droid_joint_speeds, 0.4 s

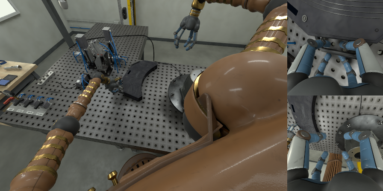R joints 84 111 -105 75 -53 88 -18, 554 -721 421, -4 25 -97, -100 -7 2, 84, tips 0 -52 179, 52 0 179, 0 52 179, -52 0 179. L joints -9 54 -55 44 60 -58 61, 804 -254 29, 14 -50 -86, -92 -37 7, 46, tips 0 32 179, 34 0 179, 0 -33 178, -30 1 177. Torso joints 460. Camera 96 -47 845, 48 -34 -81, -58 -81 0

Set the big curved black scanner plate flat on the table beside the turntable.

[0.00, 0.00, 0.00, -0.01, 0.00, 0.00, 0.00, 0.57, 0.000, 0.000, 0.000, 0.000, 0.000, 0.000, 0.000, 0.000, 0.000, 0.000, 0.000, 0.000, -0.02, 0.01, 0.01, -0.04, 0.02, 0.01, -0.01, 0.76, 0.000, 0.003, -0.001, 0.000, 0.000, 0.000, 0.000, 0.000, 0.000, -0.007, 0.000, 0.003, -0.001]
